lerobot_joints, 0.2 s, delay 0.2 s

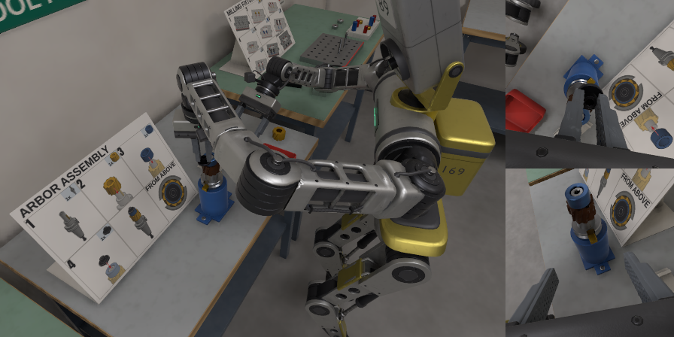R joints 49 40 -42 120 -109 69 -2, 449 -46 1014, 35 69 -64, 89 -45 0, 78. L joints 109 30 -96 81 -74 96 155, 500 140 1071, 1 0 -100, 97 23 0, 15. Torso joints 405. Base. Camera 241 727 1642, 16 -70 -70, -97 -23 1
{"right_j1.pos": 48.6, "right_j2.pos": 39.9, "right_j3.pos": -42.0, "right_j4.pos": 119.7, "right_j5.pos": -108.7, "right_j6.pos": 69.1, "right_j7.pos": -2.1, "right_grip.pos": 71, "left_j1.pos": 109.0, "left_j2.pos": 29.5, "left_j3.pos": -96.0, "left_j4.pos": 80.9, "left_j5.pos": -74.3, "left_j6.pos": 95.6, "left_j7.pos": 154.8, "left_grip.pos": 14, "t1.pos": 405.0, "forward.pos": 0.0, "left.pos": 0.0, "turn_left.pos": 0.0}

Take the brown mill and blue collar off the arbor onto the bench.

{"right_j1.pos": 55.0, "right_j2.pos": 28.8, "right_j3.pos": -47.0, "right_j4.pos": 111.5, "right_j5.pos": -114.2, "right_j6.pos": 70.8, "right_j7.pos": 1.0, "right_grip.pos": 71, "left_j1.pos": 110.8, "left_j2.pos": 45.1, "left_j3.pos": -96.4, "left_j4.pos": 88.8, "left_j5.pos": -75.4, "left_j6.pos": 98.7, "left_j7.pos": 151.6, "left_grip.pos": 0, "t1.pos": 405.0, "forward.pos": 0.0, "left.pos": 0.0, "turn_left.pos": 0.0}
